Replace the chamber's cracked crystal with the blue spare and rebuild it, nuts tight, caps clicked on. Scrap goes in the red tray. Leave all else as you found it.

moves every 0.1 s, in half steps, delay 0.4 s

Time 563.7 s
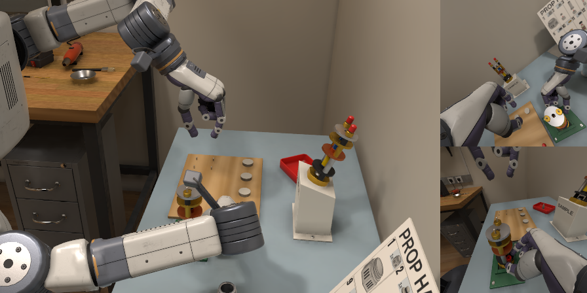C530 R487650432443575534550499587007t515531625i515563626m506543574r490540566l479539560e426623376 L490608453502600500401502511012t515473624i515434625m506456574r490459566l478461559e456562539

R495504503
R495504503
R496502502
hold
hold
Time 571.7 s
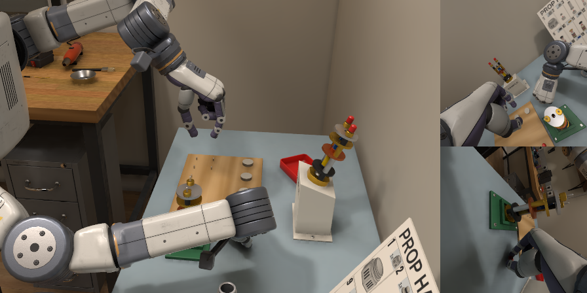C530 R510660435539586533437499578000t515536625i516557627m507544568r490541560l478540555e431623385 L490608453502600500401502511012t515473624i515434625m506456574r490459566l478461559e456562539

hold
Rt500504499i501495499
Rt500501500i500499500
Rt500498500i500502500
Rt500496500i499504500
Rt500491499i499510498m500500501r500500501l500500501
Rt500492499i499511498m500500504r500500502l500500502
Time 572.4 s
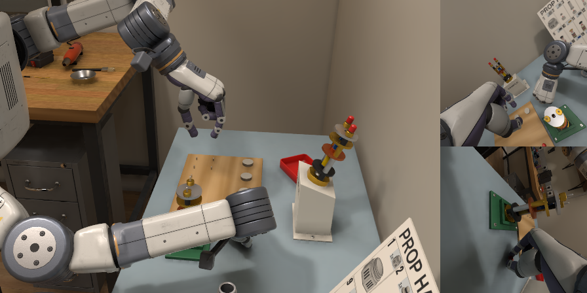C530 R510660435538586533437499578001t515536625i516558627m507544568r490541560l478540555e431623385 L490608453502600500401502511012t515473624i515434625m506456574r490459566l478461559e456562539

Rt500495499i499507497m500499505
Rt500501500i500501499r500500502l500500502
Ri500498500m500500502r500500502
Rm500500502l500500502
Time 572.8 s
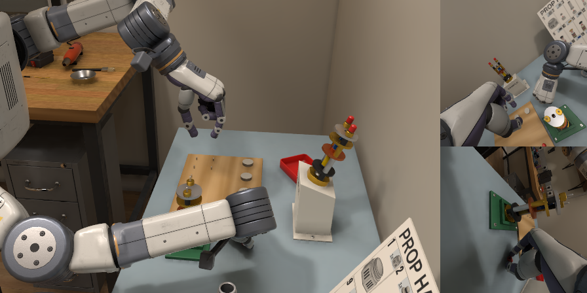C530 R510660435538586533437499578011t515528624i515564626m507544569r490541561l478540555e432623385 L490608453502600500401502511012t515473624i515434625m506456574r490459566l478461559e456562539

Ri500498500r500500502
Rt500501500
Rr500499501l501499501
Rr500499501l501499501
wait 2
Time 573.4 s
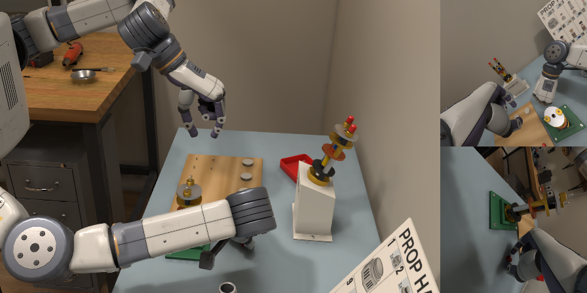C530 R510660435538586533437499578009t515530625i515564625m507543574r490540566l479539559e432623385 L490608453502600500401502511012t515473624i515434625m506456574r490459566l478461559e456562539

R500496500
R500490500
R500480500
R500474500t500498500i500502500
R500476500
R500482500
R498480496
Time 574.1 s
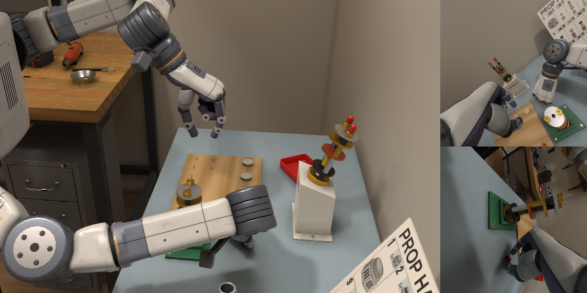C530 R510659436538586533437499578009t515530625i515564625m507543574r490540566l479539559e432623385 L490608453502600500401502511012t515473624i515434625m506456574r490459566l478461559e456562539

R497472495500502500500
R494464492496512506500
R490460489492522511500
R487462488490532516500
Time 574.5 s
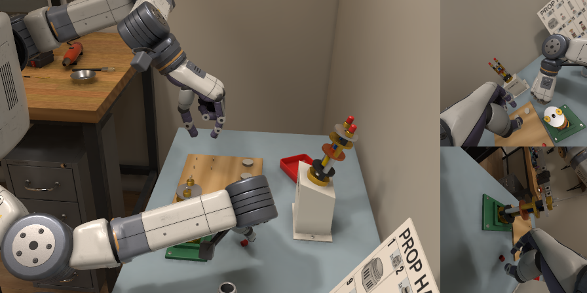C530 R509654435538586533437499578012t515528625i515566625m507543574r490540566l479539559e432621384 L490608453502600500401502511012t515473624i515434625m506456574r490459566l478461559e456562539

R487468488489538519500
R486472489489542523500
R488476490490542525500
R489478492493544526500
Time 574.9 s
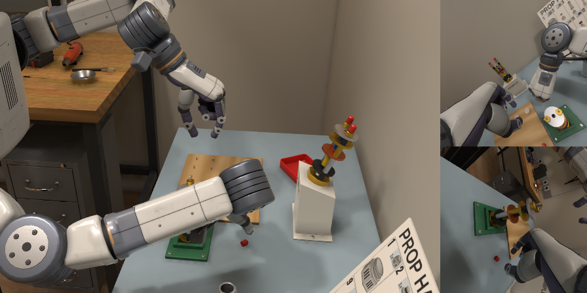C530 R508647433537590524448499585012t515528625i515566625m507543574r490540566l479539559e431619380 L490608453502600500401502511012t515473624i515434625m506456574r490459566l478461559e456562539

R489482492494546528500
R488484490496546527500
R489486488498544528500e494488483
R490486489500544527500
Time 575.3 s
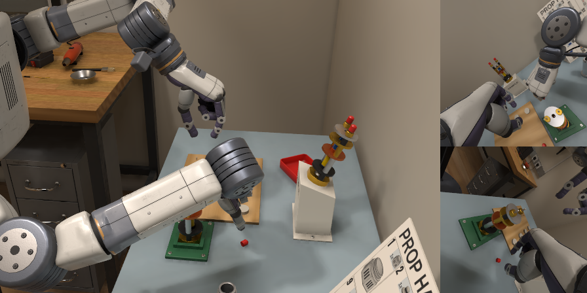C530 R505642430526596508475498597012t515528625i515566625m507543574r490540566l479539559e430618377 L490608453502600500401502511012t515473624i515434625m506456574r490459566l478461559e456562539

R490486489503546528500
R490490489506546529500
R489490488507546528500
R487492488509544527500
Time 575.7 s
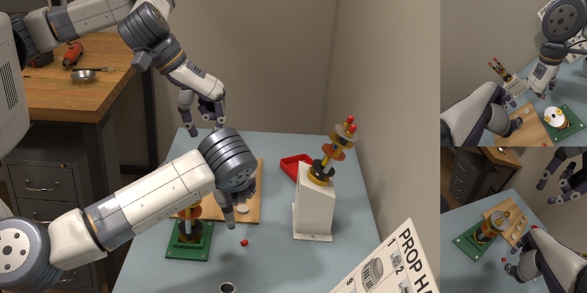C530 R502639428509600501507498600012t515528625i515566625m507543574r490540566l479539559e429615374 L490608453502600500401502511012t515473624i515434625m506456574r490459566l478461559e456562539

R489492488511544526500
R488494486513544525500
R488494486514544524500
R486496487518544522500
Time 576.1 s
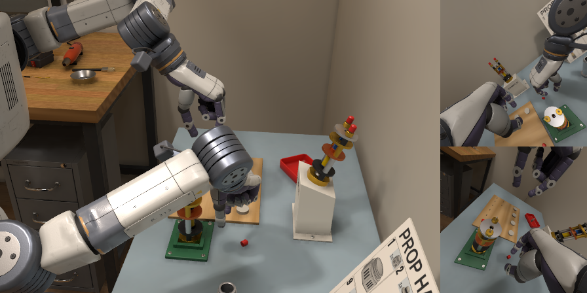C530 R500637426493600505534498594012t515528625i515566625m507543574r490540566l479539559e427615372 L490608453502600500401502511012t515473624i515434625m506456574r490459566l478461559e456562539

R486496487520544521500
R486498485522544520500
R486498485523542520500
R484500486526542516500e451516466
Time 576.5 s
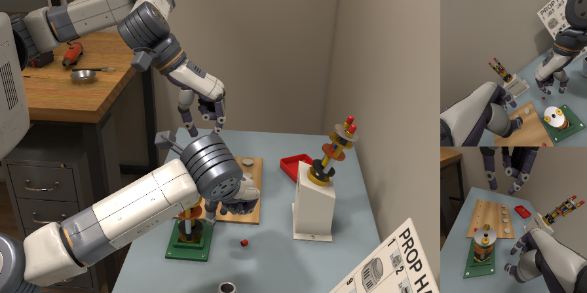C530 R496635424478595521564498577012t515528625i515566625m507543574r490540566l479539559e422618367 L490608453502600500401502511012t515473624i515434625m506456574r490459566l478461559e456562539

R482502487528544515500
R479502486529544512500
R479502486530542511500
R479504486531542509500
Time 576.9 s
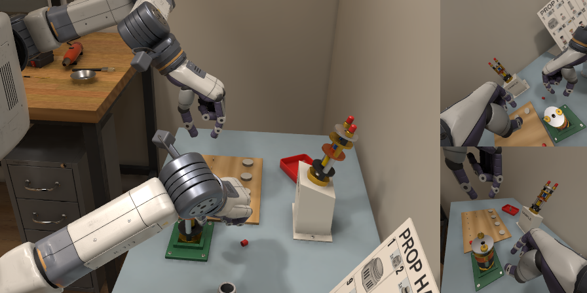C530 R493635422475587542584498554012t515528625i515566625m507543574r490540566l479539559e413622361 L490608453502600500401502511012t515473624i515434625m506456574r490459566l478461559e456562539

R478506489532540506500
R477510489535540502500
R475510490535538498500
R473514491536534495500
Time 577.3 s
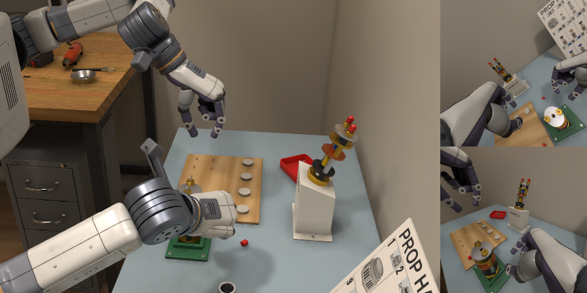C530 R490634420485574565596496527012t515528625i515566625m507543574r490540566l479539559e400626354 L490608453502600500401502511012t515473624i515434625m506456574r490459566l478461559e456562539

R473518496535528493500
R474526502533518494500
R476530506529508494500
R482530509520502494500
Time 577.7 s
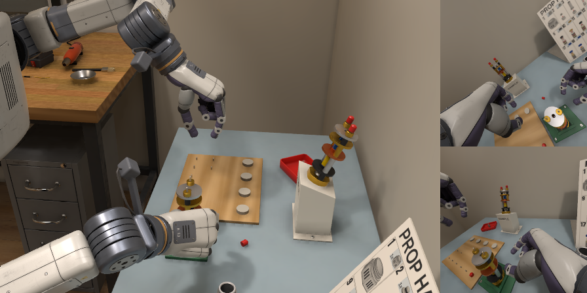C530 R486636419502559581600494502012t515528625i515566625m507543574r490540566l479539559e388629351 L490608453502600500401502511012t515473624i515434625m506456574r490459566l478461559e456562539

R488530513
R497528520
R501528529
R503528537
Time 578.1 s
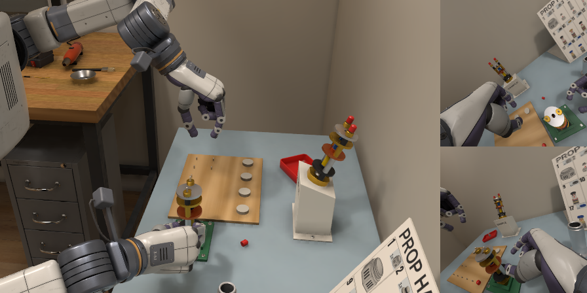C530 R481640420514539591599490489012t515528625i515566625m507543574r490540566l479539559e373636352 L490608453502600500401502511012t515473624i515434625m506456574r490459566l478461559e456562539

R505524540
R505522545
R507520544
R505518540
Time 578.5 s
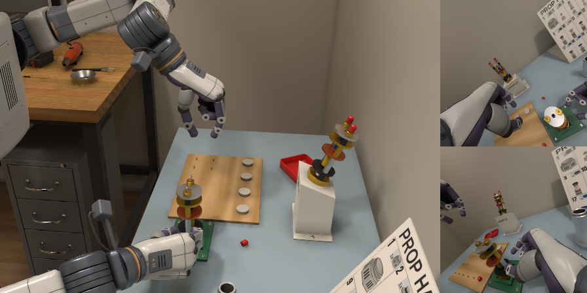C530 R481646425514538591599490489012t515528625i515566625m507543574r490540566l479539559e373640355 L490608453502600500401502511012t515473624i515434625m506456574r490459566l478461559e456562539

R504514534
R502510526
R501506515
R501504506
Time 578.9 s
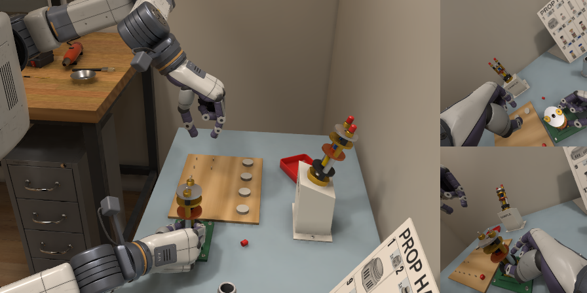C530 R482650433514538591599490489012t515528625i515566625m507543574r490540566l479539559e376644358 L490608453502600500401502511012t515473624i515434625m506456574r490459566l478461559e456562539

Rt499500500
hold
Rt498500500
hold
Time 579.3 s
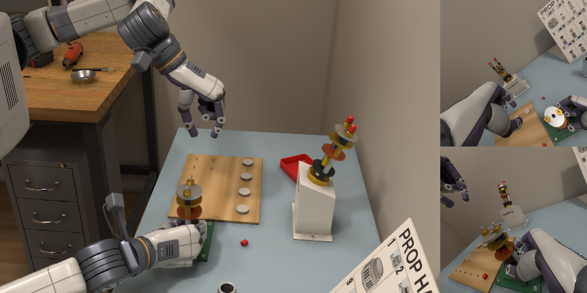C530 R482651437514538591599490489012t516528624i515566625m507543574r490540566l479539559e377645360 L490608453502600500401502511012t515473624i515434625m506456574r490459566l478461559e456562539

R501504502
R501508502t497500500
R500514500
R500516500
R501518502500500500500t494499499
R501518502
R501520502t491498500
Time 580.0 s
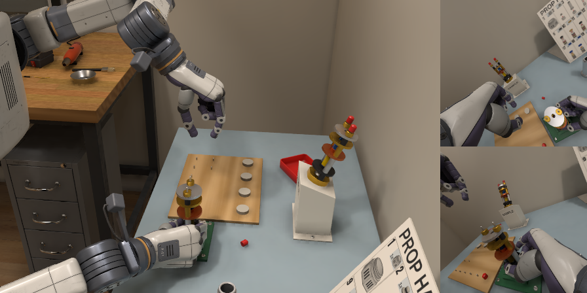C530 R482652437514538591599490489011t518529624i515566625m507543574r490540566l479539559e377646360 L490608453502600500401502511012t515473624i515434625m506456574r490459566l478461559e456562539

R501522502t492499500
Rt495509498i501491498m500500498r500500499l500500499
R501524502t496519494i502481494m500500497r500500497l500500497
Rt497524491i503475490m500500497
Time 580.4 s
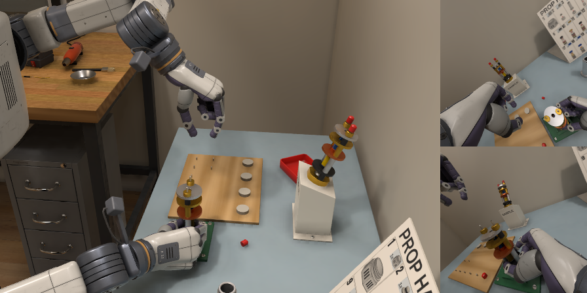C530 R482652437514537592599489489011t520529624i516566625m507543574r490540566l479539559e377646361 L489608453502600500401502511012t515473624i515434625m506456574r490459566l478461559e456562539

Rt497518494i502480493m500500497r500500497
Rt496514496i501484495m500500497r500500497l501501498
R498524501t495510497i501488496m500500497l501501498
Rt493504499i500492498m500500497r500500497l501501498
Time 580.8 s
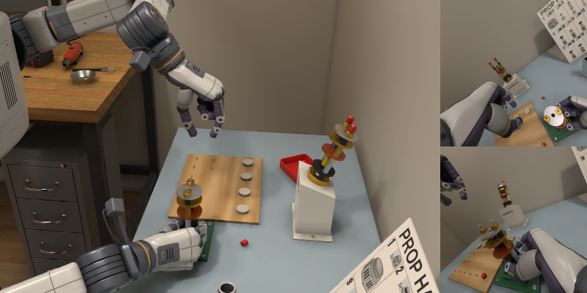C530 R482653437515537592599488489005t521533623i517562625m507543572r491540563l479539557e377646361 L489608453502600500401502511012t515473624i515434625m506456574r490459566l478461559e456562539

Rt493501500i500495499m500500497r499500497l500500498
Rm500500497l500500498 Lt500503501i499495501
Rm500500497r500501497l500500498 Lt500515503i499483503
Rm500500497r500501498l500501498 Lt499528502i499470501
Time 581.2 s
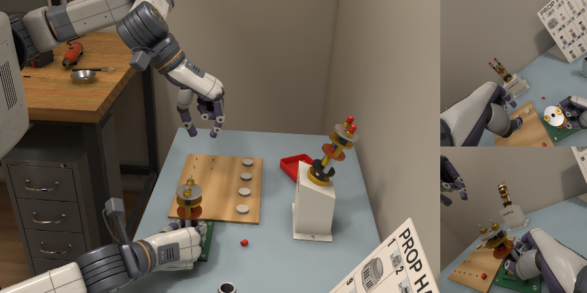C530 R482653437515537592599488489002t523536622i516562624m507543568r491540560l479540555e377647361 L489608453502600500401502511012t515473624i515434625m506456574r490459566l478461559e456562539

Lt500534498i500467497
Rm500501498r499501499l500501499 Lt500526496
Li501489497
hold
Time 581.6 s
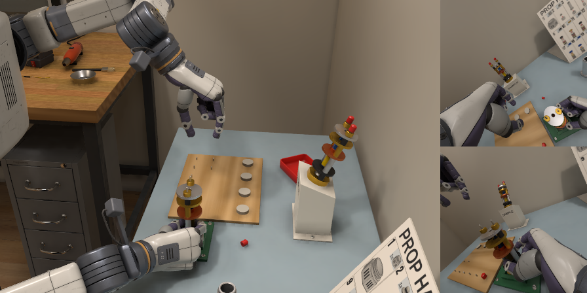C530 R482653437515537592599488489005t522533623i517562625m507544564r490541557l479541552e377647361 L489607453502600500401502511034t515486627i514417628m506456574r490459566l478461559e456562539

Rm500501500r500502499
hold
R498524501t494503499i499496499
R498526501t494501500i499498499m500500501r500500501
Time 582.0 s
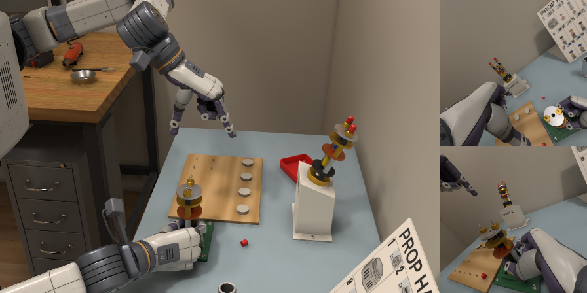C530 R482653437515537592599488489006t522533623i517562625m507545562r490542556l478542551e377647361 L489607453502600500401502511071t515511623i515395624m506456574r490459566l478461559e456562539

Rt494499500i499499500m500499502r500499502l500500501
Rt494499500i499500500m500499503r500499503l501499502
Rt494498500m500499504r500499503l501499503
Ri498500500m500499504r500499503l501499503
Rm500500504r500499503l500499503
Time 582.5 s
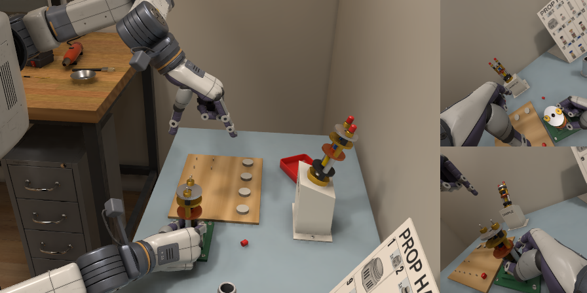C530 R482653437515537592599488489007t521532623i517563625m507545563r490543557l478542551e377647361 L489607453502600500401502511072t515512623i515395624m506456574r490459566l478461559e456562539

Rt494502500i499497499
Rt494505499i499493498m500501499r500500499l500500499
Rt495506498i500492498m500500497r500500497l501501498
Rt495507498
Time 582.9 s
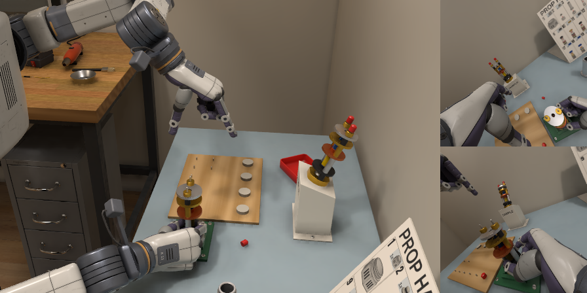C530 R482653437515537592599488489006t521532623i517563625m507544568r490541560l479540555e377647361 L489607453502600500401502511072t515512623i515395624m506456574r490459566l478461559e456562539

Rt494506498m500500497r500501497l501501498
R499526503m500500497l500501498
Rt494505499i499493498
Rm500501498r500501498l500501498
hold
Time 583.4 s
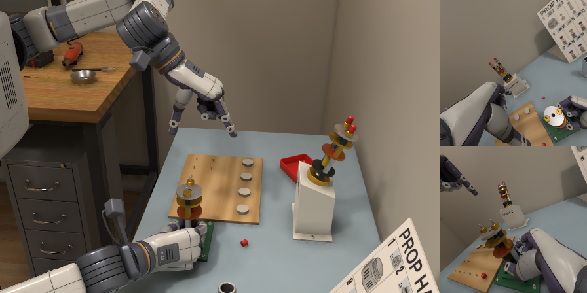C530 R482653437515537592599488489006t522533623i518563625m507544566r490541558l479541553e377647361 L489607453502600500401502511072t515512623i515395624m506456574r490459566l478461559e456562539

Rt494504499l500500499
Ri499495499
Rt494503499
Rt494502499i499496499r499500501
Rm500499501l501500501
Rt494502500 Lt500488502i500506502
Rt494506499i499493498 L509504495498504501500t501484500i500511502
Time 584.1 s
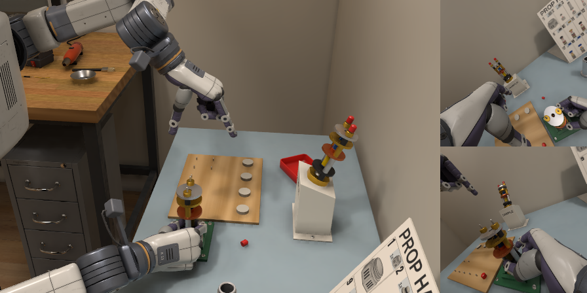C530 R482653437515537592599488489007t522532623i517563624m507545563r490543556l478542551e377647361 L489607453502600500401502511072t515512623i515395624m506456574r490459566l478461559e456562539

R498526501t495511497i500488496 L513508491494512501500t500484498i500512502
L524516486486522503500t500489492i500511498
Rt495508497i500489497m500501499r500500499l500500499 L532524479480532506500t500488485i499509493
Rt495506498i500491498 L544534471473544509500t501490486i500510487
Rt494505498i499492498 L551546463469554514500t501488490i501511484
Rt494505499 L558558459466558517500t501489495i501510488
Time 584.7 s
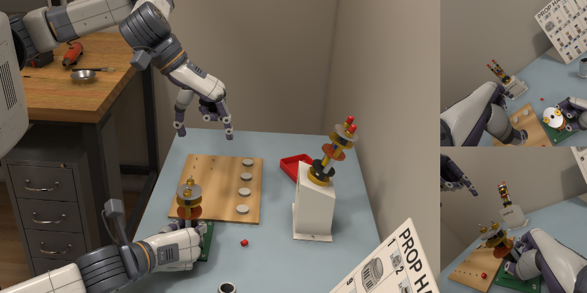C530 R482653437515537592599488489006t522533623i517563624m507544564r490543557l479542552e377647361 L491609451501600496402502519047t515494621i515408626m506456574r490459566l478461559e457564541

Rt494504499i499494498r500501500 L561566458468560521500t501492498i502510494
L561578458469556523500t501495499i501510499
Rt494503499i499495499 L556590460472552521500i501505500
Rt494505499i499493499 L542594468480540517500t500496500i500505500
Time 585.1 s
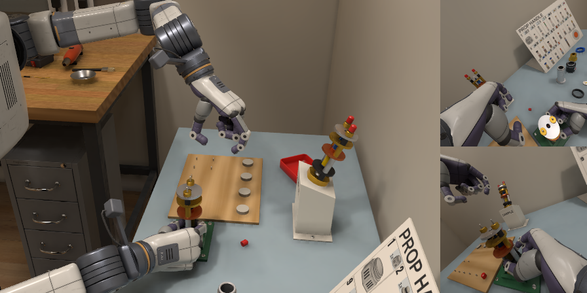C530 R482653437515537592599488489006t521533623i517563625m507545563r490542556l478542551e377647361 L499616444488597478414501551025t516480607i516423609m506456574r490459566l478461559e459579546

Rt495509497i500489497 L527586477488526511500t499504500i500502499
Rt495509498 L514572488494512505500t499504500i500501500
Rt495506499i500493498 L507562496t500499500i500502500e497526481
Rt494503500i499496499 L504552498498502501500
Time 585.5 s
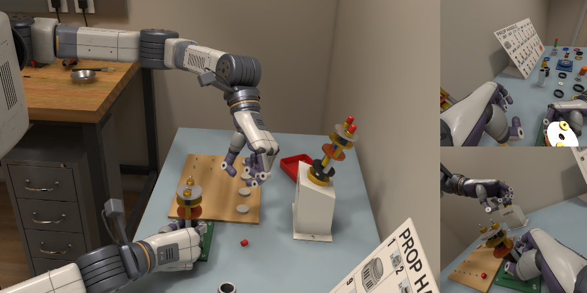C530 R482653437515537592599488489007t521532623i517563625m507545563r490543556l478542551e377647361 L509632436465589470436501577016t517474606i517431608m506456574r490459566l478461559e459599533

Rt494500500i499497500m500500501l500500501 L504548500
Ri498499500m500499502r500499502l501499502 L504548498t500499499i500502499
Rt493498500m500499503r500499503l501499503 L504548500t501500500i500501500
Ri498500500m500499504r500498504l501499503 L504546498t500499499i500502499
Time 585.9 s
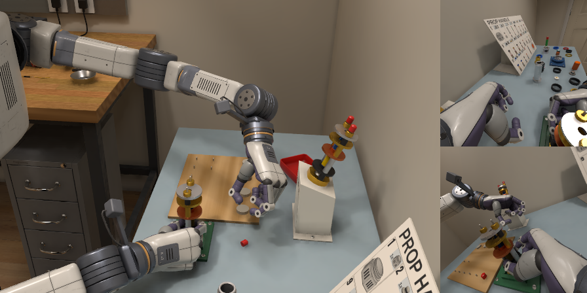C530 R482653437515537592599488489006t522533624i517563625m507545563r490543556l478542551e377647361 L510644435461587469441502581015t517475607i517433608m506456574r490459566l478461559e458605528

Rt494498500i498501500m500499504r500499503l500499503 L504544500t501496499i501504499m500500497r500500497l501500498
Rt494497500m500500504r500499503 L504534498t500499500i500499500m500500499r500501500l501500500
Rl500499502 L504524500i500499501m500500501l500500501
Rt494500500i498499500m500500502r500499502 L504514498t500501501m500500502r500500501
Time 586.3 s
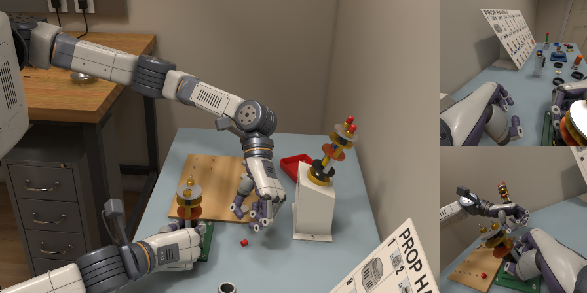C530 R482653437515537592599488489007t522532623i517563625m507544566r490542559l479541554e377647361 L510653435461587469441502581013t517473606i517435608m506456574r490459566l478461559e457610526

Rt494504500i499495499m499500500r500499500l501500500 L504508498
Rt495510498i500489497m500500498r500501498l501501498
Rt495511497i500487496m500500497r500500497
Rt495508497i500490497m500500497l501501498
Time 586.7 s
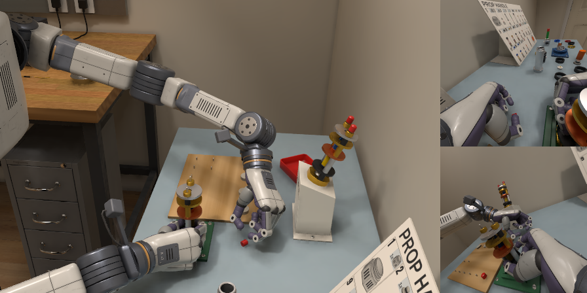C530 R482653437515537592599488489007t522532623i517563625m507544570r490541562l478539556e377647361 L510658435461587469441502581011t517472606i518434608m506456574r490460566l479461559e456612525

Rt494504499i499494499m500500497r500501497l500501498
Rt494501499i499496499m500500497r500501497l500501498
Rt494499500i499498500r500501498 L503504501
Ri498499500m500500501r500500501l500500501 L503510501
Rt494499501m500500503r500500502l500499502 L503518501
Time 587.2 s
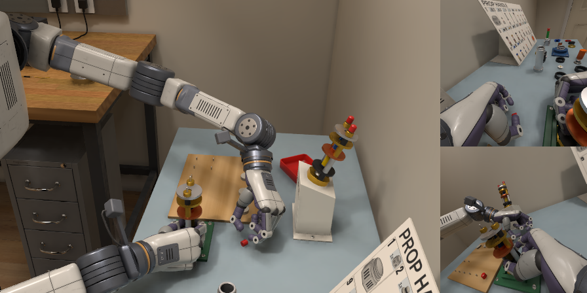C530 R482653437515537592599488489006t522533623i517563625m506544567r490541560l479540554e377647361 L510658435461587469441503581011t517472606i518434608m506456574r490460566l478461560e456613524

Rt494500500r500500502 L503522501
L504524500
Rt494498500i498500500m500500501r500500501l501500501 L504522500
Rm500500502r500499502 L504520498
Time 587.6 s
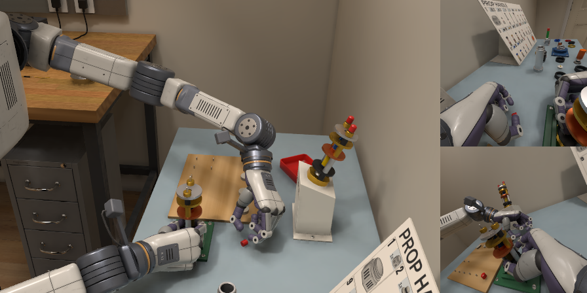C530 R482653437515537592599488489006t522532623i517563625m506544565r490542558l478541553e377647361 L510659435461587469441503581011t517472606i518434608m506456574r490460566l478461560e456613524

Rt494498501i498501500l501499502 L502516499
Rt494499501i498500500m500500502r500499502 L504512498
Rt494501500i499497499r499500500 L504508500
Rm500500499r500501499l500501499
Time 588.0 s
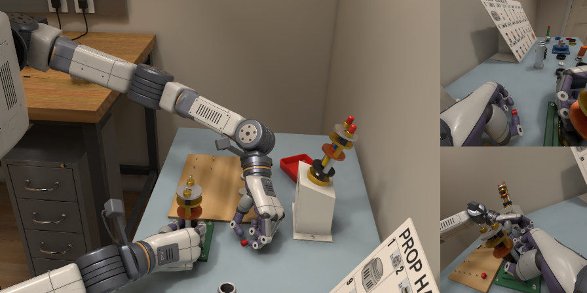C530 R482653437515537592599488489007t522532623i517563625m506544568r490542560l479540555e377647361 L510663435461587469441502581011t517472606i518434608m506456574r490460566l478461560e455615523

Rt494500500i499498500m500500498r500501498
hold
Rt494503499i499495499m500500498l500500499
Rt494502499i499497499m500500498r500500498l500500498
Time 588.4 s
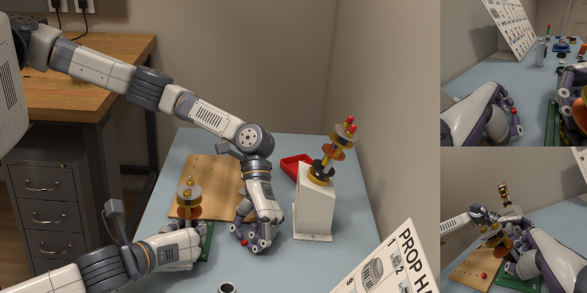C530 R482653437515536592599488489006t522532624i517564625m506544570r490541562l479539556e377647361 L510665435461587469441503581011t517472606i518434608m506456574r490460566l478461560e455616523

Rt493500500i498499500l500500499
Rt494499500m500500501r499500500
Rt494502499i499496499r500500501l500500501 L502506499
Rt494503499i499495499m500500499r500501500l501500500 L504508498
Rt494502500i499496499r500501499
Rt494505499i499494498r500501498l500501499 L504508498
Rt494506499i499492498m500501498r500501498l500501498 Lt499498500i500503500
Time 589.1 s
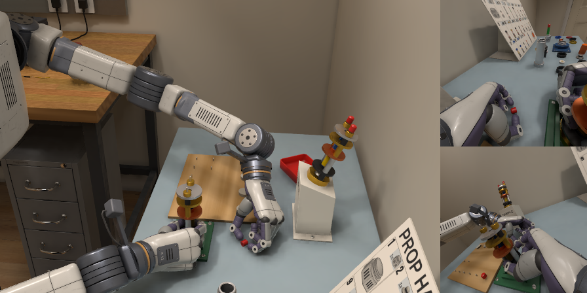C530 R482653437515537592599488489007t522532623i517563625m507544567r490541559l478540554e377647361 L510665435461587469441503581011t517472606i518434608m506456574r490460566l478461560e455616523

Rt494504499i499494499m500501498r500501498 L502506499t499495500i500505500
Rm500501498 Li500505499
Rt494502499i499496499l500500499 Li501506499
Rt494500500i499498499m500500501r500499500 Li501505500
Rt494499500i498499500m500499502r500499501l500499501 Lt500499500i501505500
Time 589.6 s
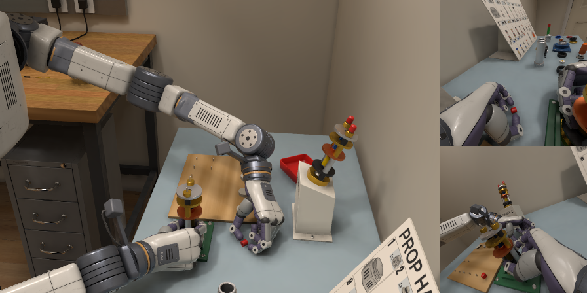C530 R482653437515537592599488489006t522532623i517564625m507544565r490543558l478541553e377647361 L510665435461587469441502581010t518471606i518436608m506456574r490460566l478461560e455616523

Rm500499503r500499503l501499503 Lt500503500i501505500
Rt494502499i499496499 Lt500501500i500501499
Rm500500501r499500500l501500500 Lt500498499i500502498m500500498r500500498l501500498
Rt494501500i499497499m500500499 Lt500496499m500500497r500500497
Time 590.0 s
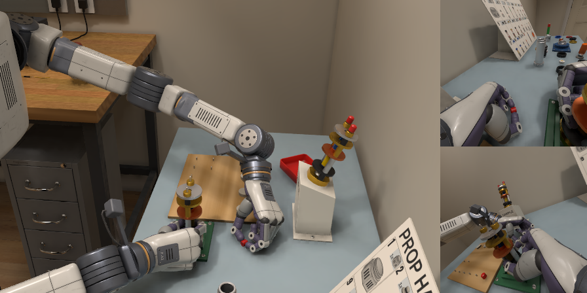C530 R482653437515537592599488489007t522532623i517563625m507545564r490543557l478541551e377647361 L510665435461587469441502581003t518467606i519442608m506456574r490460566l478461560e455616523

Rt494503500i499495499r500500499 L504506500t500496499i500503499l501500497
Rt495508498i500490497r500500499 Lm500500497r500500497
Rt495511497i500487496m500501499r500501499l500501499 L504506498t499499500m500500497r500500497l500500498
Rt495509497i500489497m500501498r500501498 Lt499498500m500500497l500500498
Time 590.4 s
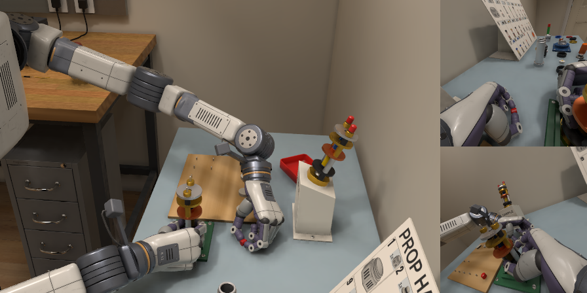C530 R482653437515537592599488489007t522532623i517563625m507544567r490542559l479540554e377647361 L510665435461587469441502581002t518467606i519444607m506456573r490460565l479461559e455616523

Rt494506498i499491498l500501499 Lt499498499m500500497r500499497l500500498
Rt494504499i499493498m500500498 Lm500500497l500499498
Rt494503500i499495499l500500499 Li501504498m500500497r500499498l500499498
Rt494501500i499497499 Lm500499498r500499498
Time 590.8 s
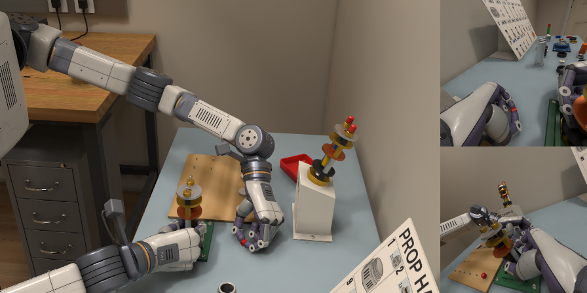C530 R482653437515537592599488489006t522533623i517563625m507545565r490542558l479541552e377647361 L510665435461587469441503581001t518466606i519444608m506456569r490460561l479460556e455616523

Rt494499500i499498500m500500502r500500501l500499501 L504502498m500499498l500499498
Ri498499500m500499504r500499502l501499502 L504500498
Rt494498500m500499505r500499503l501499503 L502496499i500503499r500499499
Rm500499504r500499503l501499503 L502490499t499500500i500502499m500500501r500499500l501500501
Rt494499500r500499503 L503484501m500501502r500500502
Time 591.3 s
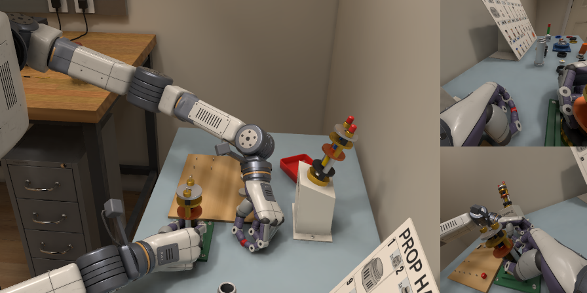C530 R482653437515537592599488489006t522533624i517564625m507545563r490543557l478542551e377647361 L510665435461587469441503581001t518465605i519444608m506456565r490459558l478459553e455616522

Rt494501500i499498499 L504482500m500501503l501501502
Rt494502500i499496499m500500499r500500499 L504484498t500499499
Rt494504499i499495499m500501498l500501498 L504488498t501499499r500500501
Rt494507498i499491498m500500497r500500497 L504488498
